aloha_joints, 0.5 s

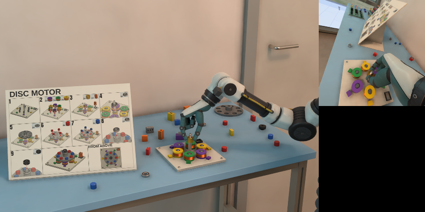R joints 26 25 102 34 -82 18, 562 -309 75, 4 29 -96, 100 -9 2, 6, tips 16 33 124, 16 63 125, 7 45 63, -10 43 56, -22 42 51. Torso joints 301. Base. Camera 632 1271 781, 2 -94 -35, -100 -2 -1
[0.449, 0.436, 1.781, 0.593, -1.429, 0.314, 0.07, 0.016, 0.033, 0.124, 0.016, 0.063, 0.125, 0.007, 0.045, 0.063, -0.010, 0.043, 0.056, -0.022, 0.042, 0.051, 0.301, 0.000, 0.000, 0.000]

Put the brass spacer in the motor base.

[0.433, 0.427, 1.762, 0.585, -1.400, 0.299, 0.00, 0.018, 0.048, 0.119, 0.017, 0.046, 0.119, 0.007, 0.044, 0.063, -0.010, 0.043, 0.056, -0.021, 0.042, 0.051, 0.301, 0.000, 0.000, 0.000]
